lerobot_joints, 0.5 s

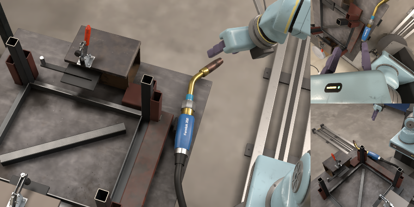R joints 86 -11 30 137 31 45 133, 309 -213 327, 47 -8 -88, -70 -64 -32, 54. Torso joints 438. Camera 306 408 1127, 14 -48 -87, -95 -30 2
{"j1.pos": 85.6, "j2.pos": -10.5, "j3.pos": 29.6, "j4.pos": 137.2, "j5.pos": 31.1, "j6.pos": 45.5, "j7.pos": 133.0, "grip.pos": 75, "t1.pos": 437.9}

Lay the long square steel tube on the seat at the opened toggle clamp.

{"j1.pos": 75.5, "j2.pos": -1.0, "j3.pos": 40.2, "j4.pos": 135.5, "j5.pos": 40.3, "j6.pos": 29.1, "j7.pos": 132.2, "grip.pos": 75, "t1.pos": 437.9}
